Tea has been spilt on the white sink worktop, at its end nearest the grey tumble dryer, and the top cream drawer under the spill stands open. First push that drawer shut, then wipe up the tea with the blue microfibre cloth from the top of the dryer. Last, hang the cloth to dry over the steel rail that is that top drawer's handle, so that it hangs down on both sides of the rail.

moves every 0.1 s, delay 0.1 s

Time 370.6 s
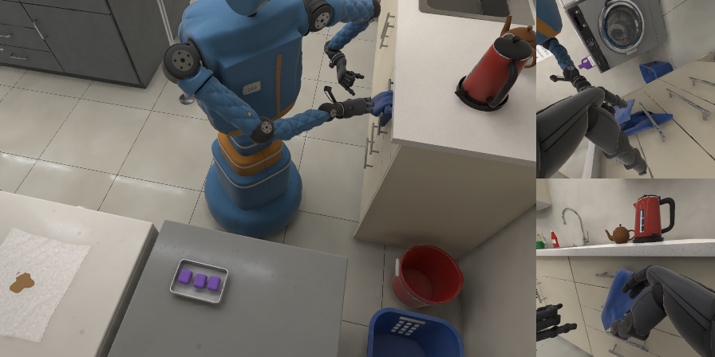C558 R590767515530567568595471488055t517511623i527583625m506583625r484582621e490726444 L600788565586526456546500589066t517511623i529399625m506457575r487460567e595706582

hold
hold
hold
hold
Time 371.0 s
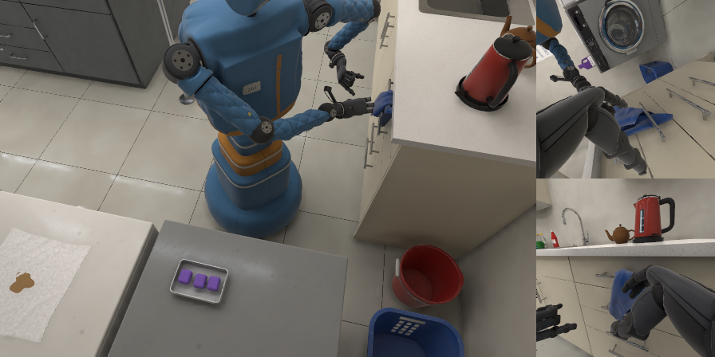C558 R590767515530567568595471488055t517511623i527583625m506583625r484582621e490726444 L600788565586526456546500589066t517511623i529399625m506457575r487460567e595706582

hold
hold
hold
hold
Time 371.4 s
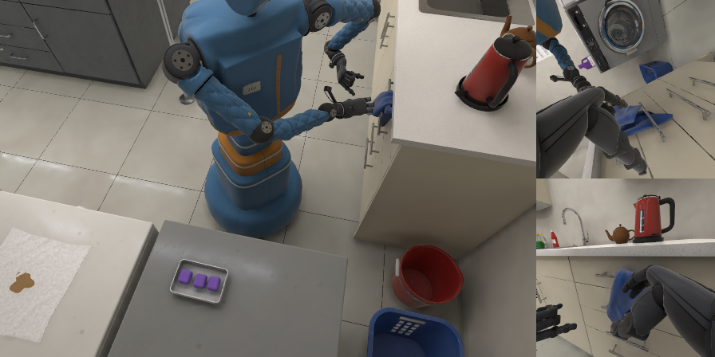C558 R590767515530567568595471488055t517511623i527583625m506583625r484582621e490726444 L600788565586526456546500589066t517511623i529399625m506457575r487460567e595706582

hold
hold
hold
hold
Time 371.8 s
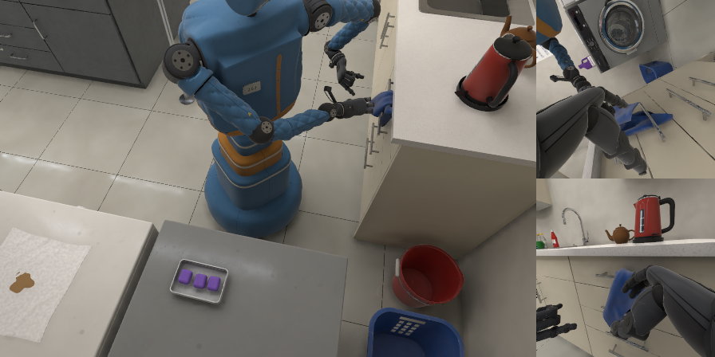C558 R590767515530567568595471488055t517511623i527583625m506583625r484582621e490726444 L600788565586526456546500589066t517511623i529399625m506457575r487460567e595706582

hold
hold
hold
hold
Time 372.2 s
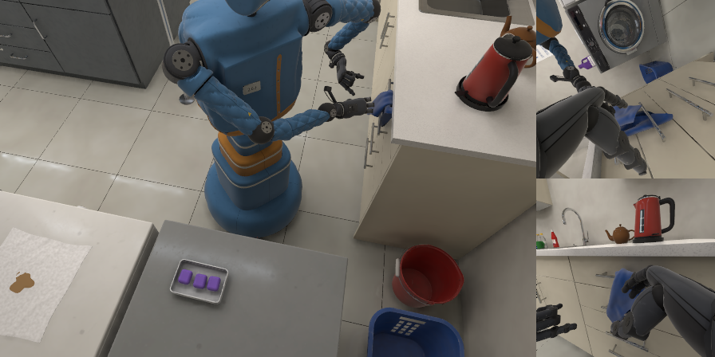C558 R590767515530567568595471488055t517511623i527583625m506583625r484582621e490726444 L600788565586526456546500589066t517511623i529399625m506457575r487460567e595706582

hold
hold
hold
hold
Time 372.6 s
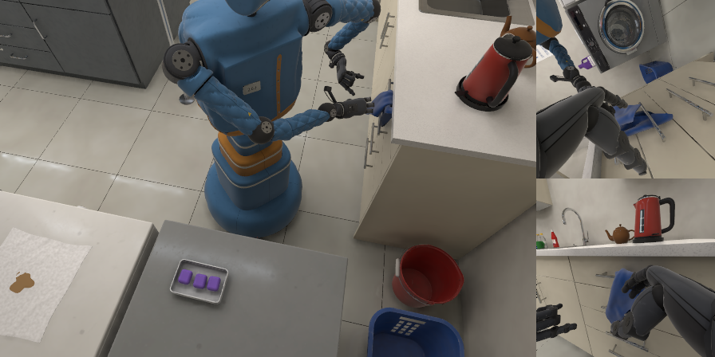C558 R590767515530567568595471488055t517511623i527583625m506583625r484582621e490726444 L600788565586526456546500589066t517511623i529399625m506457575r487460567e595706582

hold
R490497488t500497501i500503500m500503500r500504500
R481494476t500498501i500502500m500502500r500503500e482507474
R478492469501501500500t500493500i501507500m500507500r499507500e475510471
R478491470502501499500t500498500i500502500m500502500r500502500e473511474
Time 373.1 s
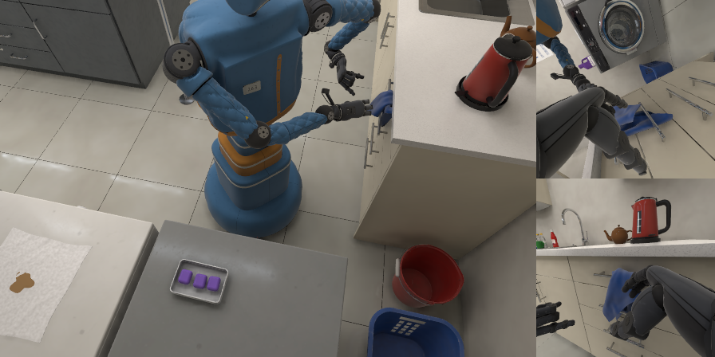C558 R587766509530567568595471487059t517508624i527585625m506584625r484585621e485727438 L600788565586526456546500589066t517511623i529399625m506457575r487460567e595706582

R478489468503502498500t500493500i501506500m500507500r499506500e467515478
R478486465504504497500t500498500i500502500m500503500r500502500e462519483
R477484463505506495500t500493500i501508500m500508500r499508500e461517484
R477484462506507495500t500497500i500503500m500503500r500503499e461514485
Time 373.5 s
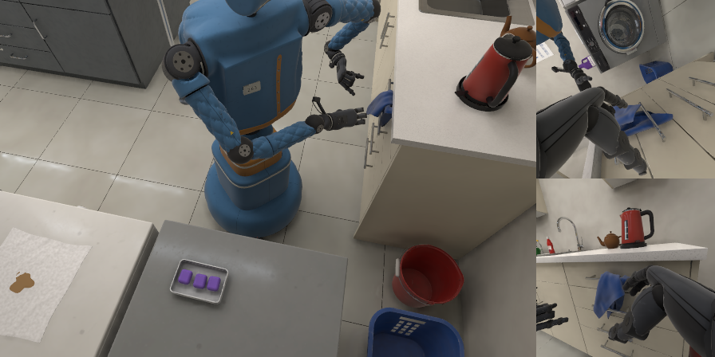C558 R578761494535563569593469482071t517503624i528590625m506591625r484591622e470735428 L600788565586526456546500589066t517511623i529399625m506457575r487460567e595706582

R477483462507507495500t500492500i501508500m500507500r499508499e462510487
R477483462507507495500t500497500i500503500m500503500r500503500e463507488
R477483462506507495500t500493499i501507500m500508500r499507500e463507491
R479484464506507495500t500493498i501506499m500508499r499507500e467505493
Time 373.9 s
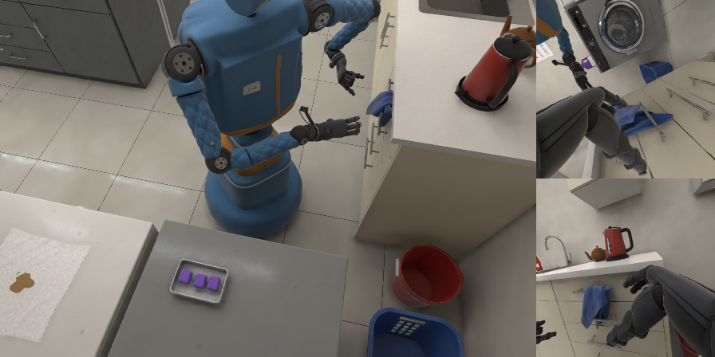C558 R568754477547554570588464469085t516496624i528598625m506597625r483598621e453740422 L600788565586526456546500589066t517511623i529399625m506457575r487460567e595706582

R487489478504504497500e481501495
hold
Ri500503499m500501500
hold
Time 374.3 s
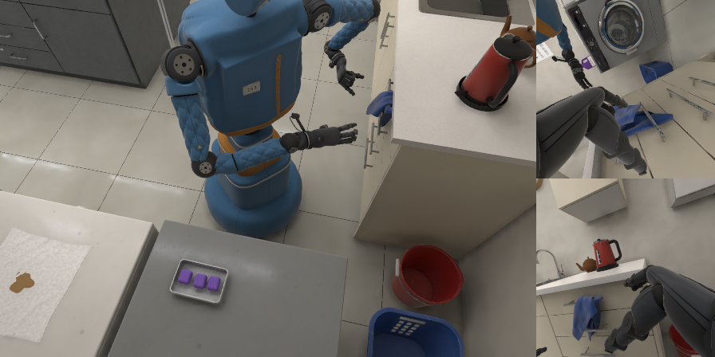C558 R563750467554548570584462461096t516489622i528600625m506605624r482604621e443741420 L600788565586526456546500589066t517511623i529399625m506457575r487460567e595706582

hold
R498499500
hold
hold
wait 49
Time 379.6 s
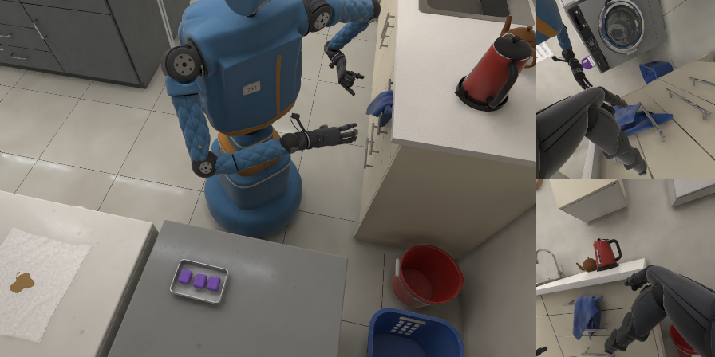C558 R563750467553548570584462461096t516489622i529603625m506605624r482605621e443741420 L600788565586526456546500589066t517511623i529399625m506457575r487460567e595706582

hold
hold
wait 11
L500498499496499505500t500499500i500498499
L501498498493498511500t500498501i500500499
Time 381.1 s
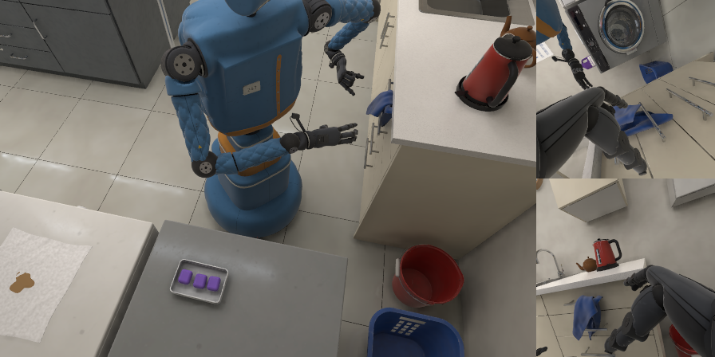C558 R563750467553548570584462461096t516489622i529603625m506605624r482605621e443741420 L600788565585527456545504589066t517510623i528399625m506457575r487460567e595706582

L502498498491497515500t500495502i500503501m500500499
L503498497489497517500t500496501i500500499m500499500
L503497497487496520500t500495501i500499500
L503497496485496522500t500491502i500504501m500500498r500500498
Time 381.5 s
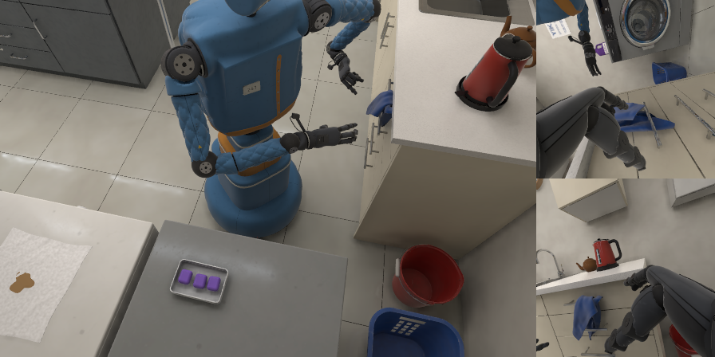C558 R563750467553548570584462461096t516489622i529603625m506605624r482605621e443741420 L601788563578542454536530588059t517505624i528404626m506456575r487460567e596705582

L504498496484496524500t500498500i500499499m500501500r500500501
L505498496483495526500t500498499i500499498r500500501
L506498496482494529500m500500501r500500501
L506499496481494530500t500499499i500501498
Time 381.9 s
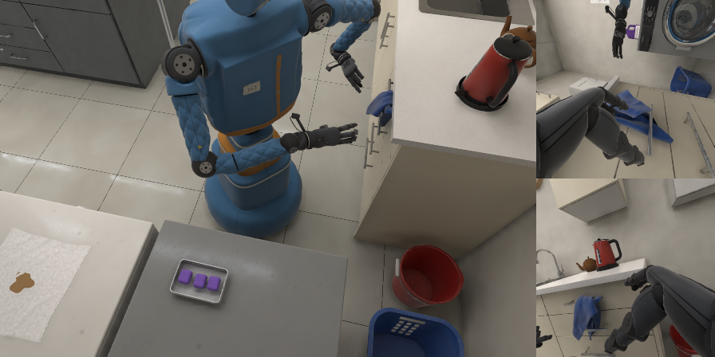C558 R563750467553548570584462461096t516489622i529603625m506605624r482605621e443741420 L603788561565555448516558580054t517501624i528405626m506457575r487460567e596706582

L506499495480495531500t500496500i500502500
L506499495479494532500t500495500i499505500
L506499495479494533500t500495500i500505500
L507500496479494533500t500495500i499506500
